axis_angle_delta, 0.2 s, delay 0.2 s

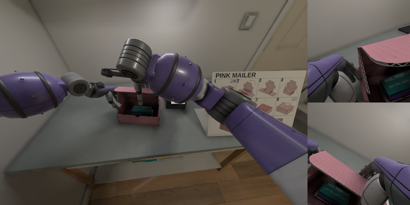R 556 -20 965, 7 -2 -100, 97 -25 7, 93, tips 15 -7 124, 21 102 125, 4 102 125, -12 101 122. L 627 110 868, -9 -37 -93, -98 19 2, 52, tips 15 -16 124, 21 -81 125, 4 -84 125, -13 -86 122. Base. Head -9 41. Camera 191 -12 1236, 74 -11 -66, -15 -99 0

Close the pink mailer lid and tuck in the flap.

right position: -1.4 0.3 -0.8; rotation: 0.25 0.97 -0.01 4.8; gripper: 9.1; thumb: 0.1 -0.1 0.0; index: 0.1 -0.3 0.1; middle: 0.0 -0.2 0.0; ring: 0.0 0.0 0.0
left position: -0.3 -0.2 -1.3; rotation: 0.59 0.80 0.11 0.8; gripper: 6.0; thumb: 0.0 0.6 0.1; index: -0.1 -0.3 0.1; middle: 0.0 0.0 0.0; ring: 0.0 0.0 0.0
base: 0.0 0.0 0.0
